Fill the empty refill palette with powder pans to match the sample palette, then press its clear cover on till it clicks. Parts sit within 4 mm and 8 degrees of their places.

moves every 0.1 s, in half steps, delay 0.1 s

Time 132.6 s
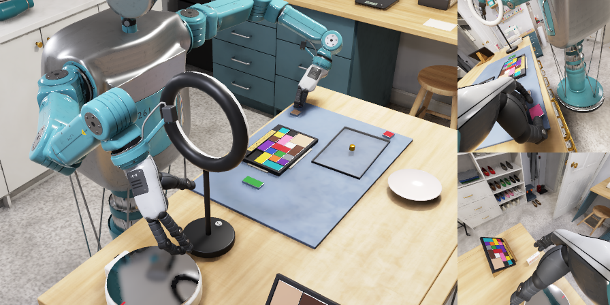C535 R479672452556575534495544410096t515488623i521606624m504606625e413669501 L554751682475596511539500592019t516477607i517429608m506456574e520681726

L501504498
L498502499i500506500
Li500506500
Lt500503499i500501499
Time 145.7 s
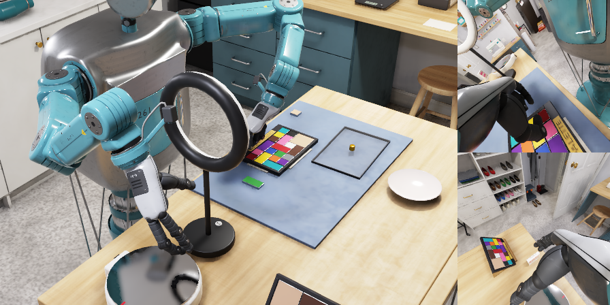C535 R479672452556575534495544410096t515488623i521606624m504606625e413668501 L513741606494600506560499580018t517476609i517429612m506457576e542676689

Lt501528516i504469514m499463547
Lt498531509i506473506m501440539
Lt499520501m501446520
Lt498509499i504495499m501470504
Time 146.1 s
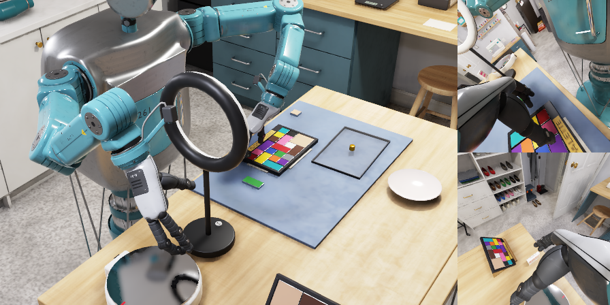C535 R479672452556575534495544410096t515488623i521606624m504606625e413668501 L513741606494600506560499580093t517509624i522396625m506405626e542676689

Lt499504499m501489499
hold
L502498501t499497501i500503501m500500499
L520488502500496500500t499490501i500509501m500507500e498490508
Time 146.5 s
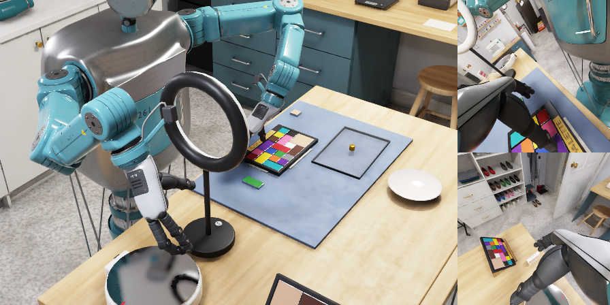C535 R479672452556575534495544410096t515488623i521606624m504606625e413668501 L513741606494600506560499580096t516512623i524395625m507394625e542676689

L544476505498490499500t500489501i500514501m500512500e494486521
L573476507499486498500t500488500i500512500m500512500
L595486510499486498500t500490500i500510500m500512500
L607494511497484497500t500489500i500511500m500512500
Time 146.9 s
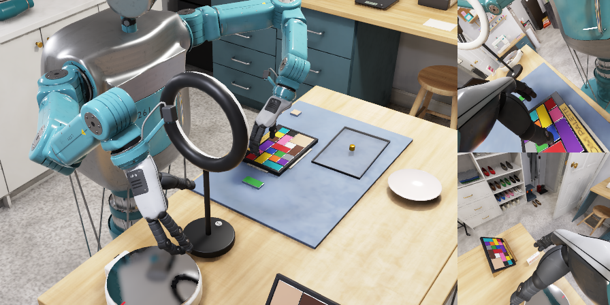C535 R479671452556575534495544410096t515488623i521606624m504606625e413668501 L527737608494600504553499585073t515497624i524410626m506408625e540674694

L610500516497484497500t500487500i500511500m500512500
L611502514499484496500t500488500i500510500m500512500
L609506512499486496500t500489500i500511500m500512500e502500492
L611504512499486496500t500491500i500507500m500511500
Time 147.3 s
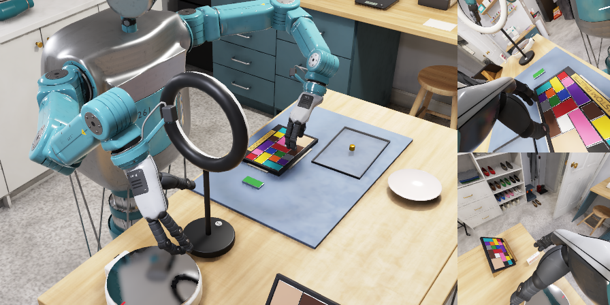C535 R479672452556575534495544410096t515488623i521606624m504606625e413668501 L550737610496600502543500590045t515483625i524423626m506423625e540676694

L614500515499484496500t500492500i500506500m500505500
L615502513499484496500t500497500i500504500m500504500
L614506511499484496500t500501500i500501500m500501500
L598506508499486496500t500497499i500504499m500504499
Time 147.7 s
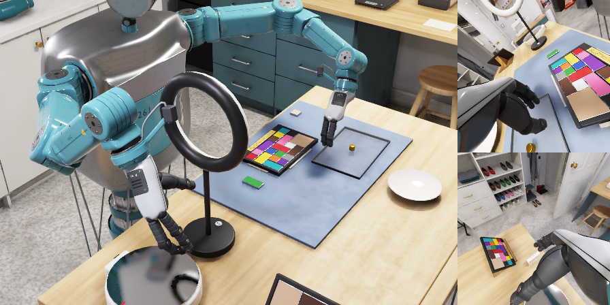C535 R479672452556575534495544410096t515488623i521606624m504606625e413668501 L575737613498600501533500594033t515478625i524430626m506430625e542678688

L575506506499488496500t500499500i500501500m500501500
L544506505499492496500t500497500i500502500m500501500
L520504502t500499500i500499500
hold
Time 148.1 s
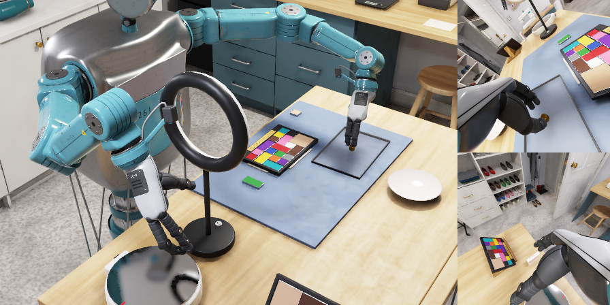C535 R479672452556575534495544410096t515488623i521606624m504606625e413668501 L585739614500600500527500596029t515476624i524431626m506431625e543680682

hold
hold
hold
L500514500e501500498
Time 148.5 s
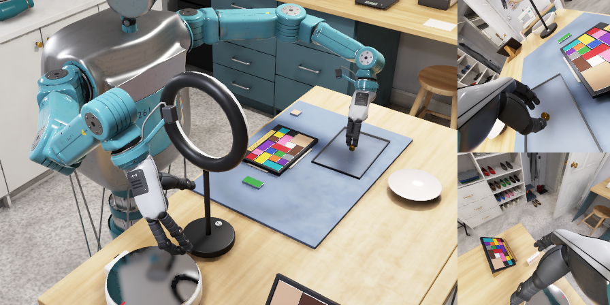C535 R479672452556575534495544410096t515488623i521606624m504606625e413668501 L586739614500600500527500596029t515475624i524430625m506431625e543680682

L502528501t500498500i500502500m500503500e502506492
L502530501t500496500i500505500m500505500
L501522498m500505500
L501512498t500496500i500505500m500505500
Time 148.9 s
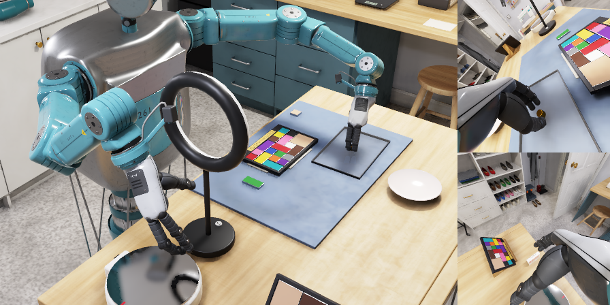C535 R479672452556575534495544410096t515488623i521606624m504606625e413668501 L586744614500600500527500596022t516472624i524434625m506435625e543682681

L500506500t500496500i500505500m500505500
Li500505500m500505500
Lt500497500i500505500m500505500
Lt500496500i500505500m500505500
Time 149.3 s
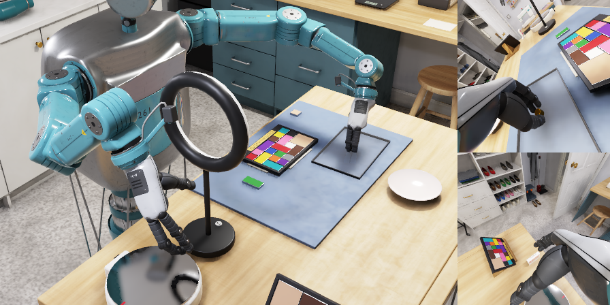C535 R479672452556575534495544410096t515488623i521606624m504606625e413668501 L586745614500600500527500596014t516469624i524439625m506440625e543682681

Li500505500m500505500
Lt500501500i500505500m500505500
Lt500498499i500501499m500501499
Lt500493498i499502499m500502498
Lt501486496i499503498m500504497
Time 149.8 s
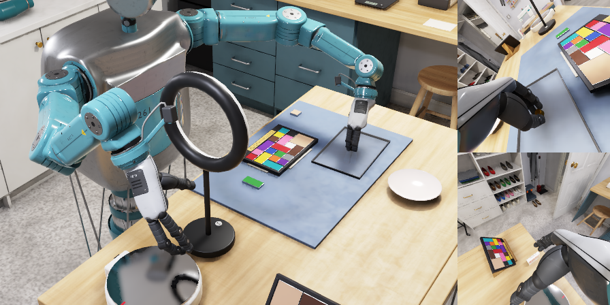C535 R479672452556575534495544410096t515488623i521606624m504606625e413668501 L586745614500600500527500596009t515468624i524443625m506444625e543682681

Lt501485496i498505498m499506497
L500496500i499506498
L500490500
L502480501t501488496
L502470501
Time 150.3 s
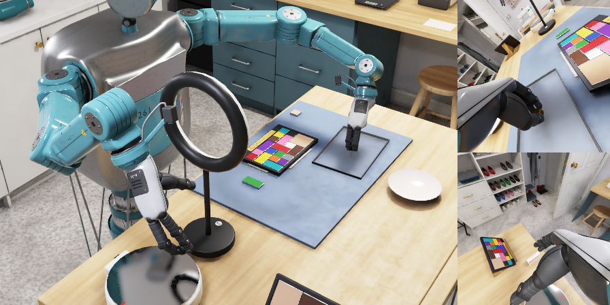C535 R479672452556575534495544410096t515488623i521606624m504606625e413668501 L586744614500600500527500596007t515466624i524443625m506444625e543682682

L489464501
L466466502
L440474505500502500500
L417486505e484478562
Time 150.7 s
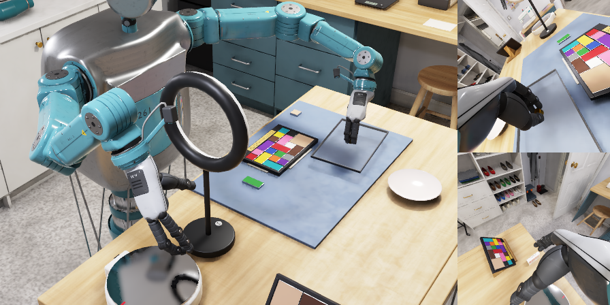C535 R479672452556575534495544410096t515488623i521606624m504606625e413668501 L581737615500600500527500596007t515465624i524443625m506444625e542678689

L403494502499502502500
L401498504499502502500
L403498504
L403498502499504502500
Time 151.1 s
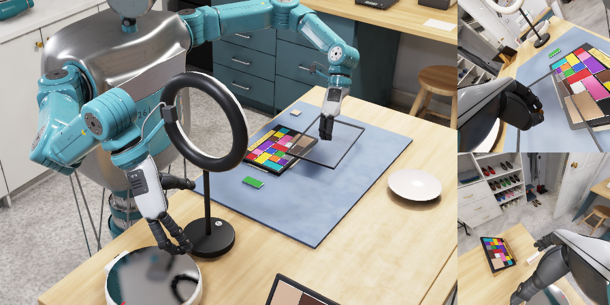C535 R479672452556575534495544410096t515488623i521606624m504606625e413668501 L562736616500600500528500596007t516465624i524443625m506444625e538675701

L403498502
L405500505
L415504506500502500500i498507497
L432508505500504500500
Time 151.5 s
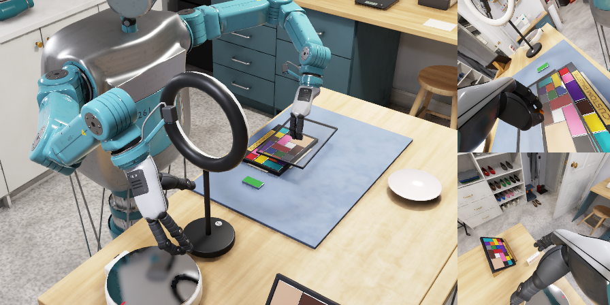C535 R479672452556575534495544410096t515488623i521606624m504606625e413668501 L542736616500600500530500595006t516465624i524443625m506444625e535676707

L455508503e496496505
L479508502
hold
L500502500
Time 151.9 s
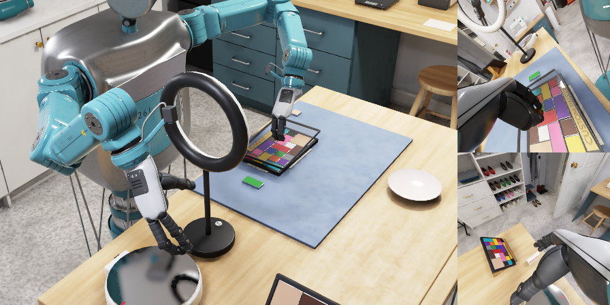C535 R479672452556575534495544410096t515488623i521606624m504606625e413669501 L534737617500600500531500595006t515465624i524443625m506444625e534675708

hold
hold
L501506502498504501500
L501512504496506501500
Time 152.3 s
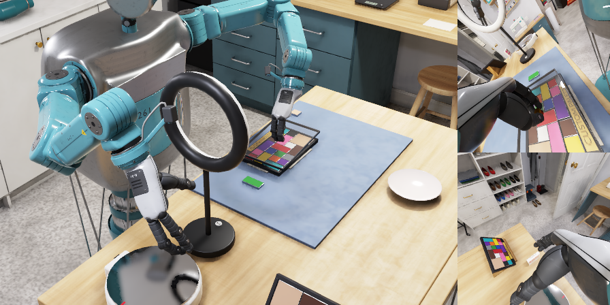C535 R479672452556575534495544410096t515488623i521606624m504606625e413668501 L534738617500600499532501595006t515465624i524443625m506444625e534676708

L501512504496506499500
L499510504
L499510502
L498510499
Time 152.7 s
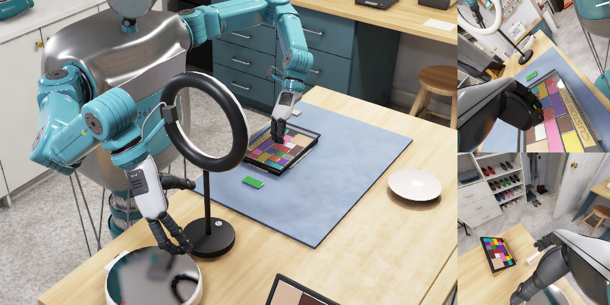C535 R479672452556575534495544410096t515488623i521606624m504606625e413668501 L534741618500600497535502594006t515465624i524443625m506444625e534677709

L500510500
L499510502
L498512501
L498514501
